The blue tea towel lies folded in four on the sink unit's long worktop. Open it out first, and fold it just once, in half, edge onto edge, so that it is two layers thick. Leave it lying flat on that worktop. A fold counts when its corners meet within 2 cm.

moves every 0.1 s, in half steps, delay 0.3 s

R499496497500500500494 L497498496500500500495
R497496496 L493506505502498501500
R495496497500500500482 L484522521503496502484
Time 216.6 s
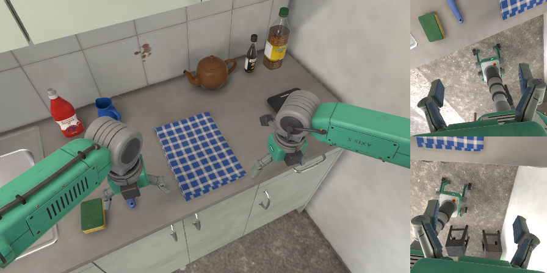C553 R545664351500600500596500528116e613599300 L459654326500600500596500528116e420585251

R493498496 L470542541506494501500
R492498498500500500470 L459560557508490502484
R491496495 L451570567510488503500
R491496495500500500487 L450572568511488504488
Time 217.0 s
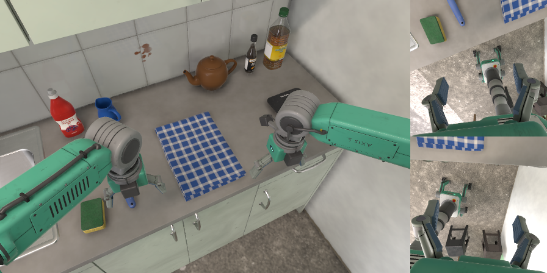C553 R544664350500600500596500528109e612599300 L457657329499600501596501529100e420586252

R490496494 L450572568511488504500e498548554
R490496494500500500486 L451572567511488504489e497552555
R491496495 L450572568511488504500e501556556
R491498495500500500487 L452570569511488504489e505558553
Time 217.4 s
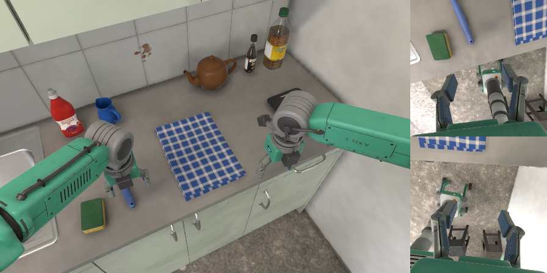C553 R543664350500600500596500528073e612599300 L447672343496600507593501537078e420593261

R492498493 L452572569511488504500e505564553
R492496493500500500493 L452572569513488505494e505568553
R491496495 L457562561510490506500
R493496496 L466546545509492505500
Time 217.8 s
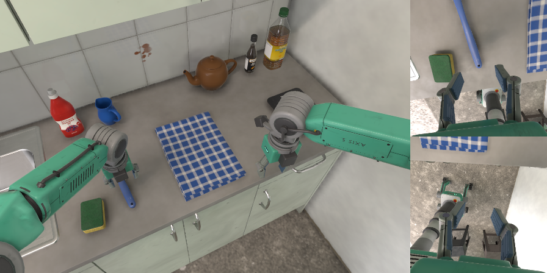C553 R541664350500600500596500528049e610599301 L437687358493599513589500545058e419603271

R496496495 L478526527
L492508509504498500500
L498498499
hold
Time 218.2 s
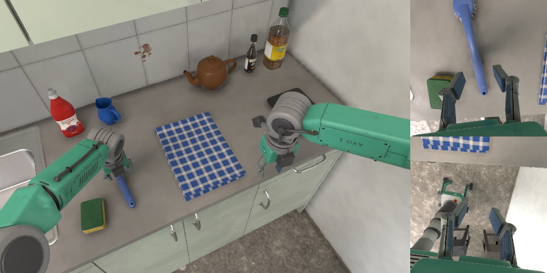C553 R540664349500600499596500528042e610598301 L429700369489598518586501551053e420615280

hold
hold
R497496496
R497494494 L498494495
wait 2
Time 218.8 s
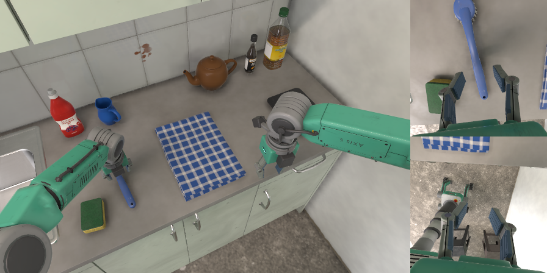C553 R540664349500600499596501528042e610598301 L429701370489597519586500551052e420617281

L497496496
hold
L497498496
L498508499
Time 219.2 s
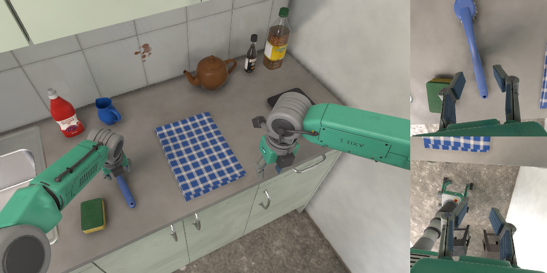C553 R540663349500600499596501528042e609598301 L429700370489597519586500551052e420616281

L496518503500500500497
L494532506
L492540507500500500496
L492546507
L492542507
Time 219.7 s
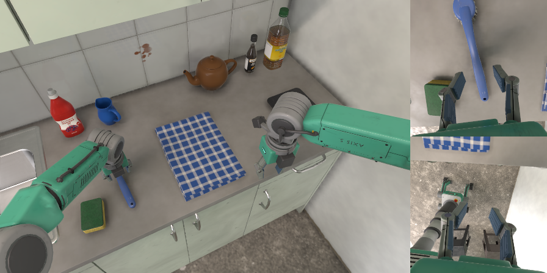C553 R540663349500600499596501528042e609598301 L428703371489597519586500551052e420618281

L493534505
L494524503
L497512501
hold
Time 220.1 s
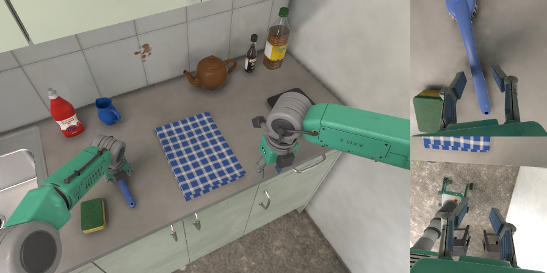C553 R540663349500600499596500528042e609598301 L427712373489598519586500551049e420624285

hold
L497496496502500501462
hold
L500496496500500500500
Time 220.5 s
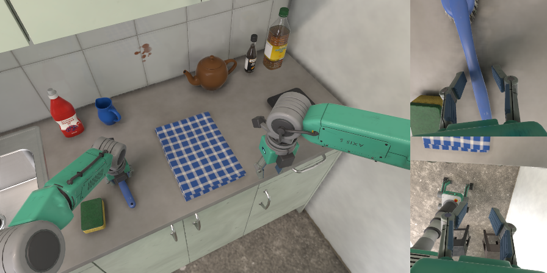C553 R540663349500600499596500528042e609598301 L426715373489598519586500551049e420626286

hold
L499496497
hold
hold
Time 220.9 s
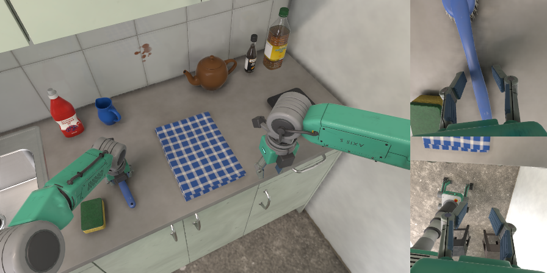C553 R540663349500600499596501528042e609598301 L426715373488597519586500551049e420626286

hold
hold
hold
hold
hold
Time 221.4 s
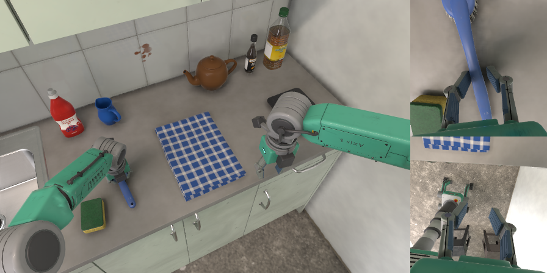C553 R540663349500600499596501528042e609598301 L426715373488597519586500551021e420626286

L494494494
L489488491
L477486487500502500500
L467490481500504500500
L462496479e465498489
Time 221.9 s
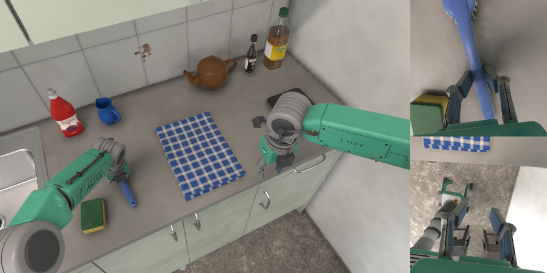C553 R540664349500600499596501528042e609598301 L426715373488597519586500551021e420626286

L465500480e468500491
L477504485e481506496
L489506491500500500521e496508500
hold
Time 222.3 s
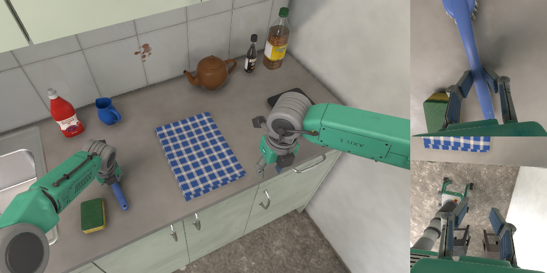C553 R540663349500600499596501528042e609598301 L420714370489597519587500550021e415623283

hold
L499498497
hold
hold
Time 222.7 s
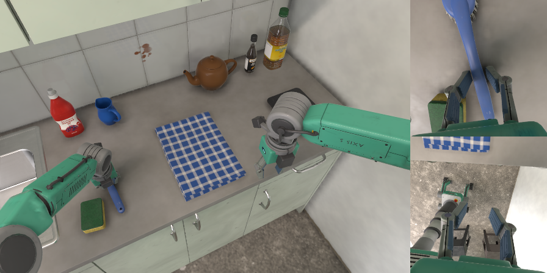C553 R540663349500600499596501528042e610598301 L418715369489597519587500550038e413623282

hold
L500476496
L502450492500500500503
L510422487500502500500
L520408481498506499500
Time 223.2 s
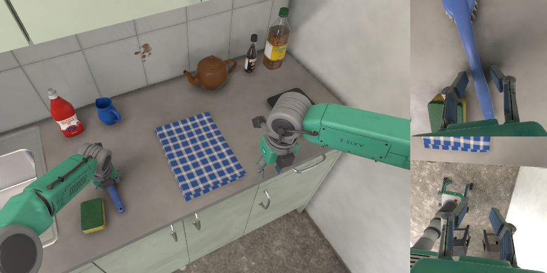C553 R540663349500600499596501528042e610598301 L417715369489598519587500550042e413623282

L539412476492516498500
L556426474486528497500
L567438474484534496500
L567442474484532496500e512498502
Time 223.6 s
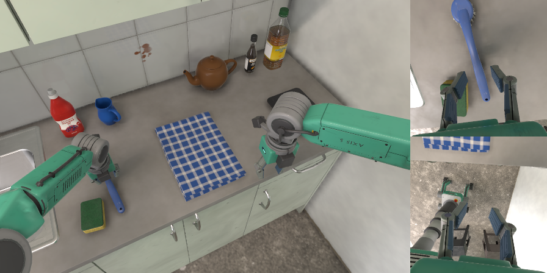C553 R540663349500600499596501528042e610598301 L421699366490598519588500547045e414615278

L558450475486526497500
L540464481489520496500
L520482488
L506494494498504499500
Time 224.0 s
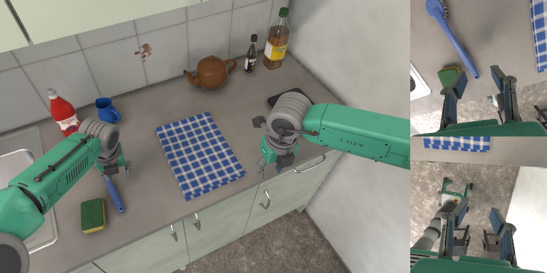C553 R540664349500600499596501528042e610598301 L434687361495599510597502526045e416610276

hold
hold
hold
Re481482489
Re467464477
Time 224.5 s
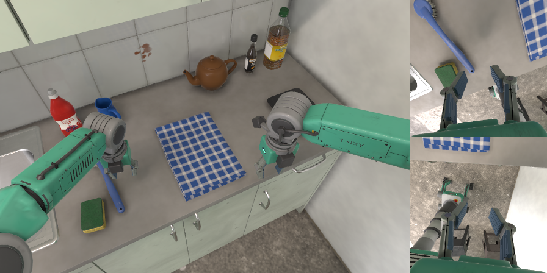C553 R540663349500600499596501528042e609598301 L438684360497600506598502519045e418610276

Re458456469
Re455460470
Re457466474
hold
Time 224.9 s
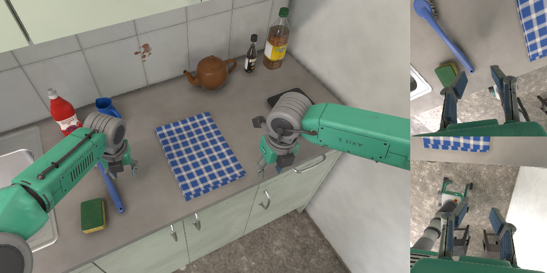C553 R540664349500600499596501528042e607594298 L439684360497600506598502519045e418610276

hold
hold
hold
hold
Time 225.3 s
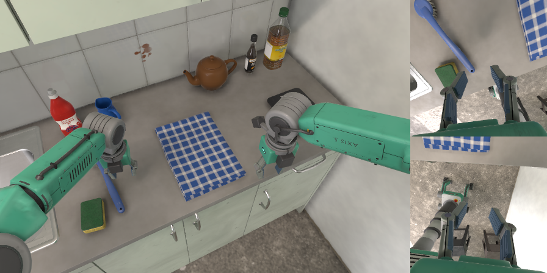C553 R540663349500600499596500528042e600587292 L438684360497600506598502519045e418610276

B501499500
B505493502
B511483505
B518472509
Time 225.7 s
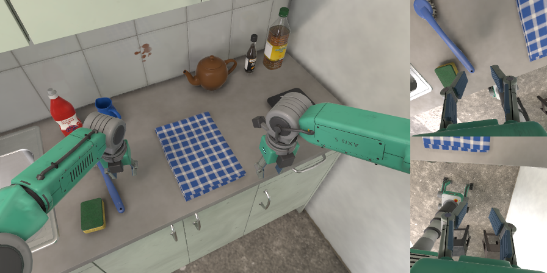C553 R540663349500600499596501528042e600587292 L438684360497600506598502519045e418610276

B524462512
B530454514
B534448515
B537445516
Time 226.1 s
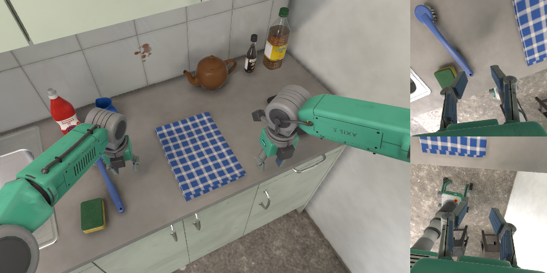C553 R542663356500600500595500530042e603587299 L440684365497600507598501521045e422610280

B538444517
B536446517
B534449516
B531455514
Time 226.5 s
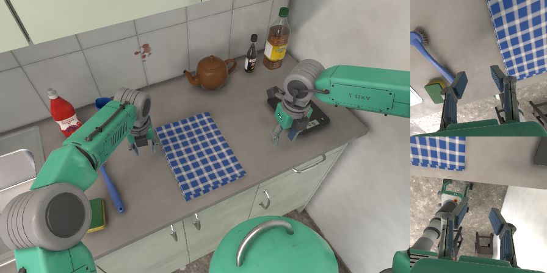C553 R555664378500600499594501534042e617588322 L453684383496600506597502525045e436610296

B526462512
B519470509
B512481506
B506492502
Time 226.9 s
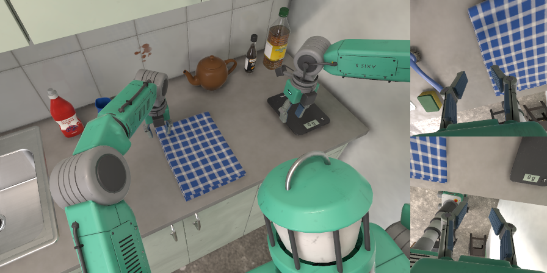C553 R564664399499600499593501538042e627587346 L462684399496600506596502529045e448610311

hold
hold
hold
hold
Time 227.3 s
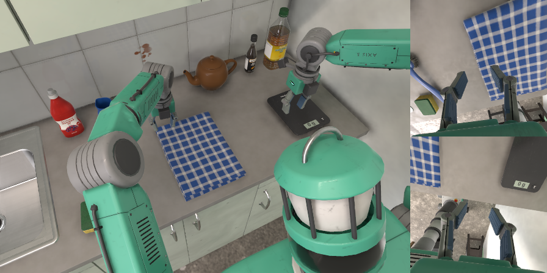C553 R566664406499600499592501539042e631587356 L464684405496600506595502531045e452609318

hold
hold
hold
R499496497
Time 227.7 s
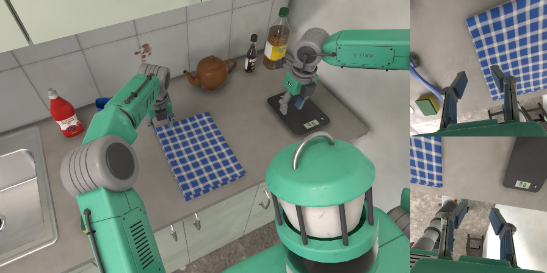C553 R565663405500600500592500539042e631587356 L463684404496600506595502531045e452609318

hold
hold
R499496493 L516502493500512500500
R504498489e511510509 L536508486500526500500
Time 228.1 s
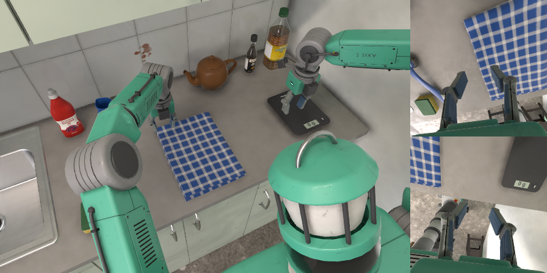C553 R566663406500600499592501539042e632587356 L464684405496600506595502531045e453610319

R507498483e519512511 L560514479497540501500
R509498480e520512509 L575518476497550501500
R508496477e519510506 L583522475497556501500
R508496477500498500500e519510506 L582522472497558501500
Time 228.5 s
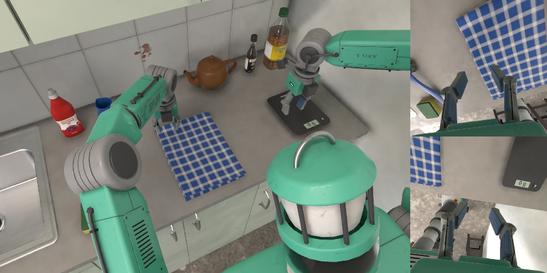C553 R566664404500600500592500539042e633588356 L468685403497600506598502519045e453609318

R508496477e518510505 L582520472498558499500
R507496479e518510505 L582522472497558498500
R507498479e517512507 L581522474496558500500
R507496479e518512508 L581522474496558500500
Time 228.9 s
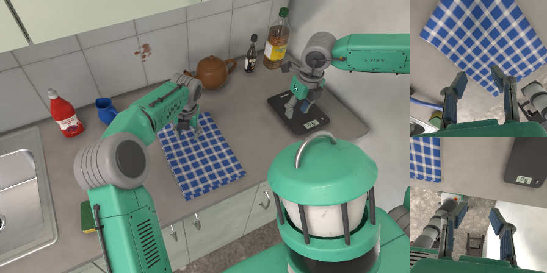C553 R568663401500600500592501540042e638589357 L486690398498600505598503479045e457609320

R508498477e518512508 L581522474497556501500
R508496477501498498500e517512507 L582522472498556499500
R507496479e517514507 L582520472498556499500
R506496481e517514507 L576520474498556499500
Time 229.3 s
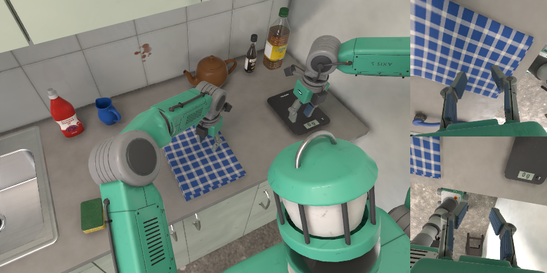C553 R570663397500600500592501540042e643591357 L503695394499600502580502441045e461611323

R505498482e516514509 L565518479497546501500
R503498486e513514510 L546512484498534499500
L524504490498518499500
R498496495500500500500 L506500494
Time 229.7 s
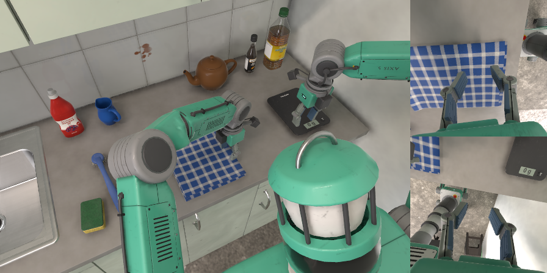C553 R572663393500600500591500541042e647594357 L519700389500600501551501414045e468615326

hold
R498496495
L500500496
L503516495
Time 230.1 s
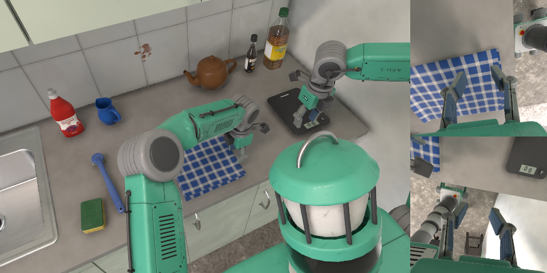C553 R572663392500600500591500541042e649595358 L524702388500600500541500409045e471617328

L506536494
L508554493
L509562491
L507550492
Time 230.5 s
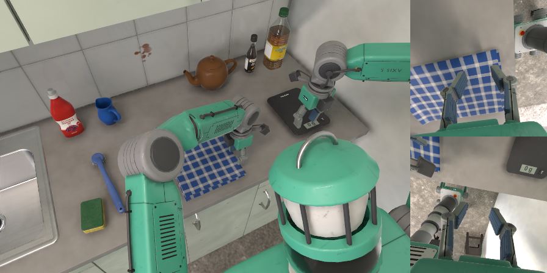C553 R572663392500600500591500541042e649595358 L525704387500600500541500409045e471618328

L500532496
L497518496
L499512497
hold
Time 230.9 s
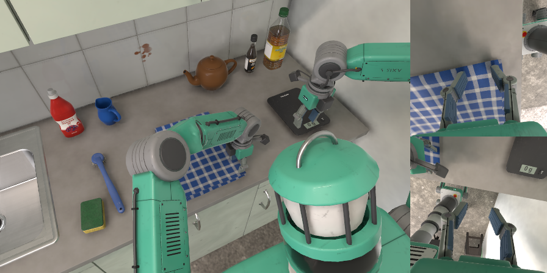C553 R572663392500600500591500541042e649595358 L527716387500600499541499409045e474623331

L499504497500500500497
L498504499502500501508
R498498499
hold
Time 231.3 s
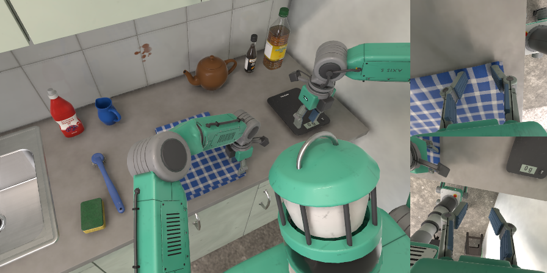C553 R572663392500600500591500541042e649595358 L527717387500600499541499409045e474624332

hold
hold
hold
hold
L499504497501500498490
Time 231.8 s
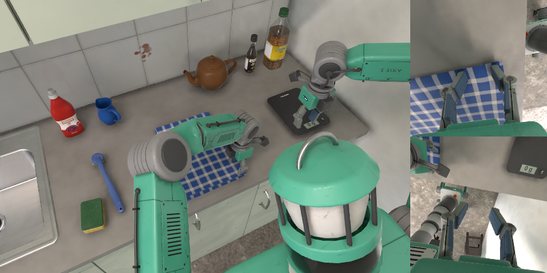C553 R572663392500600500591500541042e649595358 L527717387500600499541500409045e474624332

L499504497501500498490
L497504498502500501490
L497504498502500501504
L499504497502500501509
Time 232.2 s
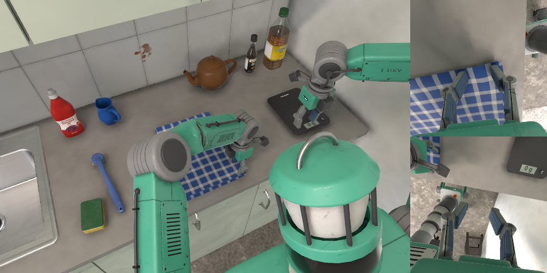C553 R572663392500600500591500541042e649595358 L527717387501600499541499409043e474624332

hold
hold
hold
L497504496500500500490
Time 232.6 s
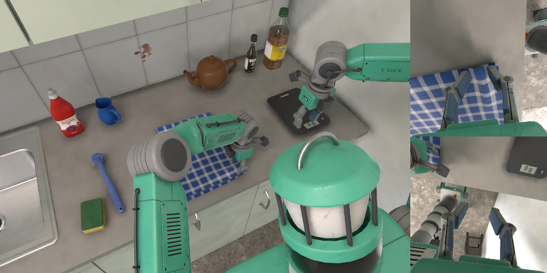C553 R572663392500600500591500541042e649595358 L527717387500600500541500409034e474624332

hold
L497504498500500500490
L497504498500500500490
L497504496500500500490e497512505
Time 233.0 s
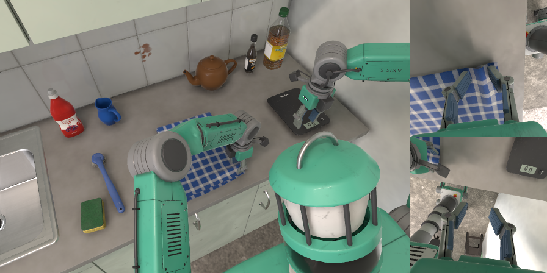C553 R572663392500600500591500541042e649595358 L527717387500600500541500409034e474624332

L497504496500500500490
L498502499500500500491
L498504499502500501491
L499502497502500501495
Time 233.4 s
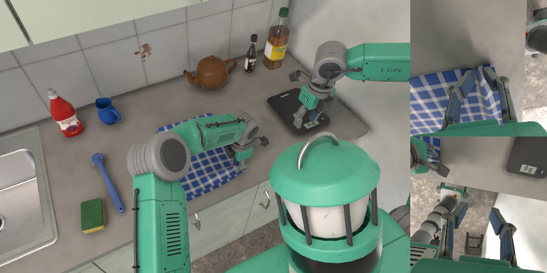C553 R572663392500600500591500541042e649595358 L527717386500600500541500409017e474624332

L497502496
hold
hold
L497500496
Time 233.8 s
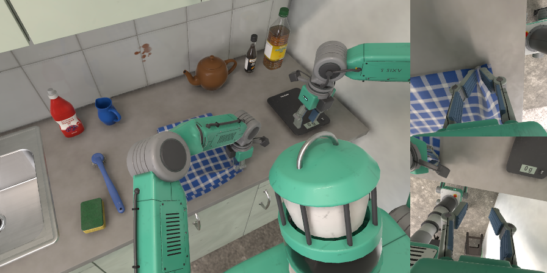C553 R572663392500600500591500541042e649595358 L527717386500600500541500409006e474624332

L498490499
L498474499
L498448499501500498490
L497428496
L498428495
L500438496e498484492
L499462497
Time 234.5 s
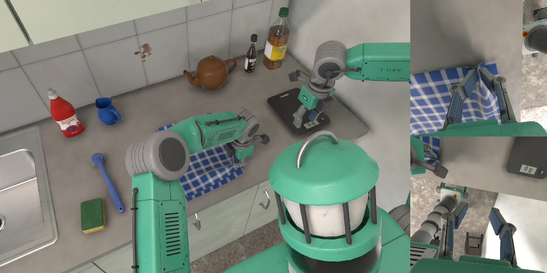C553 R572664392500600500591500541042e649595358 L527713387500600500541500409006e473621331

L498484499
hold
hold
hold
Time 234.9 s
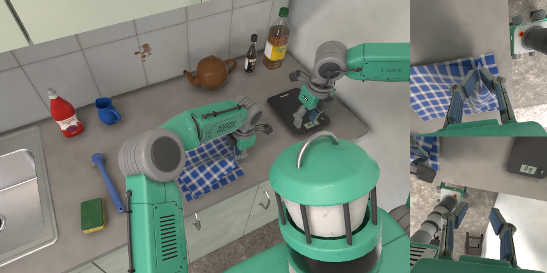C553 R572663392500600500591500541042e649595358 L526701387500600500541500409005e472616328

hold
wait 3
R488506493e495512518 L484484505500506500500
R474518490500500500503e487518532 L466470515500514500500
R455530486e467512534 L446454532502522501500
